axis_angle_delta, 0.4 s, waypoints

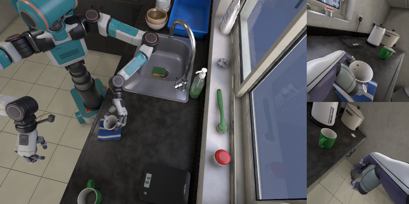R 609 -289 962, 0 0 -100, 79 -62 0, 28, tips 15 26 122, 24 69 123, 6 70 123, -8 31 78, -18 32 71. L 602 15 867, 26 -77 -58, -94 -35 3, 55, tips 15 -12 122, 21 -82 123, 3 -81 123, -12 -78 119, -27 -79 107. Camera 1000 -19 1721, -40 29 -87, 54 84 3

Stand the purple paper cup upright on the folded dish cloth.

right position: 0.0 0.0 0.0; gripper: 2.8; thumb: 0.0 -0.1 0.0; middle: 0.0 0.0 0.0; ring: 0.0 0.0 0.0; little: 0.0 0.0 0.1
left position: 0.0 0.0 -0.1; gripper: 5.8; thumb: 0.0 0.1 0.0; index: 0.0 -0.1 0.0; middle: 0.0 -0.2 0.0; ring: 0.0 -0.1 0.0; little: 0.0 -0.2 0.0
